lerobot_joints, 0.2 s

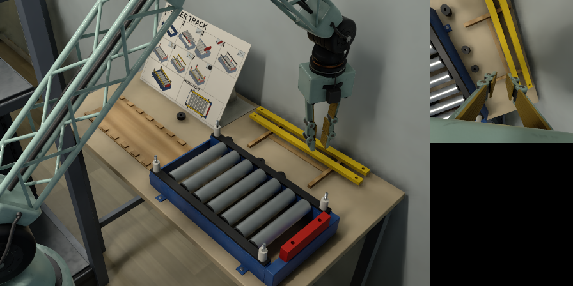R joints 9 41 92 -2 45 -69, 869 -144 123, 4 -4 -100, 88 -48 5, 29. Torso joints 55. Camera -42 -694 990, 52 55 -65, 73 -68 0
{"j1.pos": 9.1, "j2.pos": 40.8, "j3.pos": 91.6, "j4.pos": -2.4, "j5.pos": 45.1, "j6.pos": -68.6, "grip.pos": 17, "t1.pos": 54.7}

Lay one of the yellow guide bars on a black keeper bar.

{"j1.pos": 6.6, "j2.pos": 43.2, "j3.pos": 88.9, "j4.pos": -1.0, "j5.pos": 43.1, "j6.pos": -79.6, "grip.pos": 17, "t1.pos": 54.7}
